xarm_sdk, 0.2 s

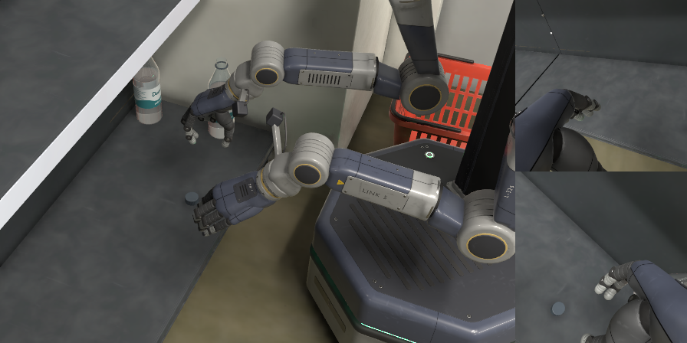R 383 -344 186, -1 1 -100, 80 -60 -1, 54, tips 15 14 125, 24 82 126, 6 83 125, -10 40 66, -21 39 59. L 431 -106 236, -9 -41 -91, -99 12 5, 96, tips 15 12 123, 21 -106 124, 4 -106 125, -13 -107 122, -28 -104 102. Camera 776 730 1224, -30 -64 -70, -92 39 4
right.set_servo_cartesian([382.8, -343.8, 185.6, -179.6, -0.1, 53.2])
right.set_gripper_position(476)
right.move_thumb(15.1, 13.6, 124.5)
right.move_index(23.8, 82.2, 125.7)
right.move_middle(6.0, 82.5, 125.4)
right.move_ring(-9.9, 40.2, 65.8)
right.move_little(-21.0, 39.5, 59.3)
left.set_servo_cartesian([430.9, -106.4, 236.0, 176.9, -24.9, -95.4])
left.set_gripper_position(850)
left.move_thumb(15.0, 12.0, 123.1)
left.move_index(21.1, -105.6, 124.2)
left.move_middle(4.0, -106.2, 125.3)
left.move_ring(-12.5, -106.9, 121.5)
left.move_little(-28.2, -104.4, 102.2)

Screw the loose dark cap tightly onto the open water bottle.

right.set_servo_cartesian([414.3, -354.4, 205.8, -180.0, 0.1, 40.2])
right.set_gripper_position(316)
right.move_thumb(16.1, 30.6, 122.5)
right.move_index(22.8, 72.2, 124.7)
right.move_middle(6.0, 71.5, 123.4)
right.move_ring(-9.9, 40.2, 63.8)
right.move_little(-21.0, 39.5, 57.3)
left.set_servo_cartesian([434.2, -133.7, 248.6, 176.3, -34.0, -97.1])
